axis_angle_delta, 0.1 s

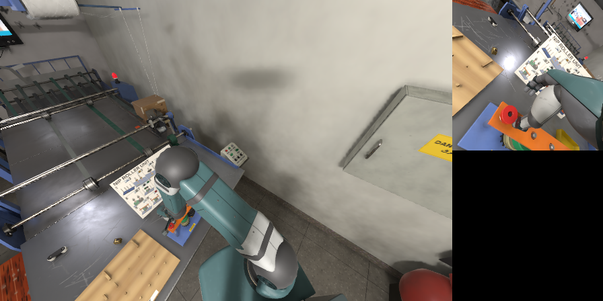R 429 330 175, 0 0 -100, 77 64 0, 62, tips 12 6 124, 24 83 125, 6 83 125. Base. Camera 18 146 993, 68 -24 -69, -33 -94 0

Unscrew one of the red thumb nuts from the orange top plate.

position: 0.3 2.0 0.0; rotation: 0.01 -0.03 1.00 1.7; gripper: 5.8; thumb: 0.2 0.5 0.0; index: 0.0 0.0 0.0; middle: 0.0 0.0 0.0
base: 0.0 0.0 0.0
